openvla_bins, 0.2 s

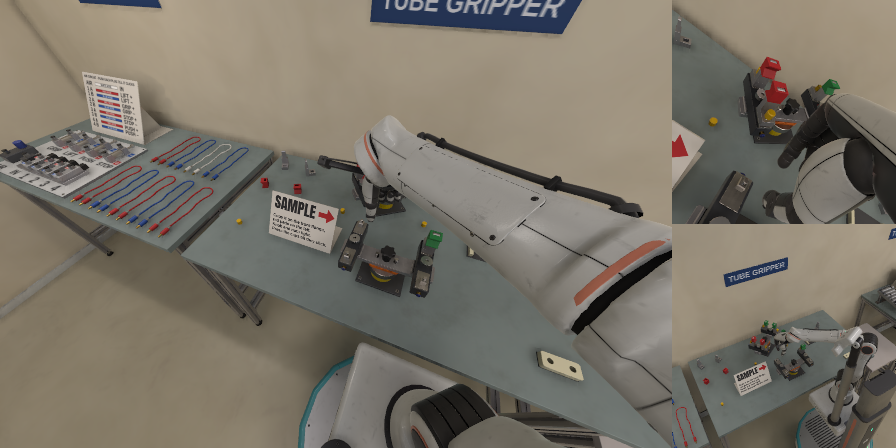R 106 -42 624, 0 65 76, 37 -71 61, 18, tips 22 39 177, 22 95 178, 9 62 105, -14 57 94, -30 56 84. Base. Camera 643, 0 -65 -76

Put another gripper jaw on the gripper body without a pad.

164 126 125 128 123 122 34 128 128 128 128 128 128 128 128 128 128 128 128 128 128 128 128 128 128
